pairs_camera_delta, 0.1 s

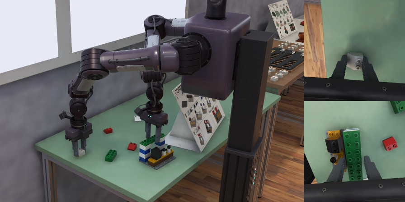R 4 152 1710, -4 92 40, -76 -29 59, 41. L -305 214 1740, -4 92 40, 61 -30 73, 31. Base. Camera 917, 4 -92 -40

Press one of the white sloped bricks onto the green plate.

R: position x=+0 y=-1 z=+0 rotation rx=+0.0 ry=+0.0 rz=-0.1 | L: position x=+0 y=+0 z=+0 rotation rx=+0.0 ry=+0.0 rz=+0.0 grip=-31 | base forward=+0 left=+0 turn_left=+0.0
